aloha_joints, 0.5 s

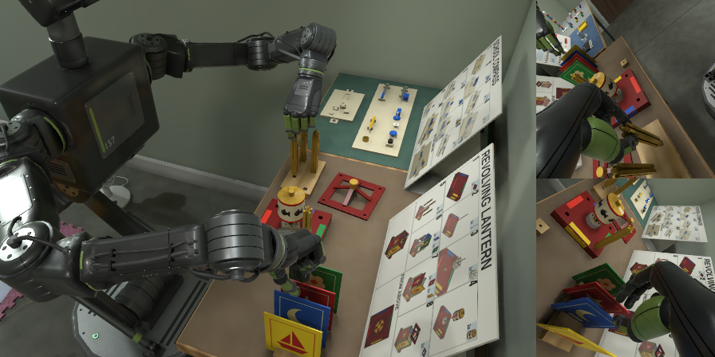R joints 92 41 -74 60 113 -78 -76, 615 -234 951, 31 0 -95, 0 100 0, 14, tips 14 32 124, 23 62 125, 6 61 125, -10 40 66, -21 39 59. L joints 74 46 -51 93 106 -92 -42, 463 178 935, -1 0 -100, 0 100 0, 3, tips 15 -34 124, 16 -59 125, 7 -45 63, -10 -43 56, -22 -42 51. Torso joints 292. Base. Camera 747 -643 1540, -30 70 -65, 92 38 -2
[1.289, 0.804, -0.881, 1.627, 1.856, -1.601, -0.734, 0.03, 0.015, -0.034, 0.124, 0.016, -0.059, 0.125, 0.007, -0.045, 0.063, -0.010, -0.043, 0.056, -0.022, -0.042, 0.051, 1.607, 0.711, -1.289, 1.054, 1.965, -1.363, -1.329, 0.15, 0.014, 0.032, 0.124, 0.023, 0.062, 0.125, 0.006, 0.061, 0.125, -0.010, 0.040, 0.066, -0.021, 0.039, 0.059, 0.292, 0.000, 0.000, 0.000]

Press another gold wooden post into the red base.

[1.314, 0.794, -0.875, 1.616, 1.864, -1.621, -0.719, 0.00, 0.016, -0.042, 0.121, 0.017, -0.051, 0.121, 0.007, -0.045, 0.063, -0.010, -0.044, 0.056, -0.021, -0.042, 0.051, 1.606, 0.711, -1.289, 1.055, 1.965, -1.363, -1.329, 0.15, 0.015, 0.032, 0.124, 0.023, 0.062, 0.125, 0.006, 0.061, 0.125, -0.010, 0.040, 0.066, -0.021, 0.039, 0.059, 0.292, 0.000, 0.000, 0.000]
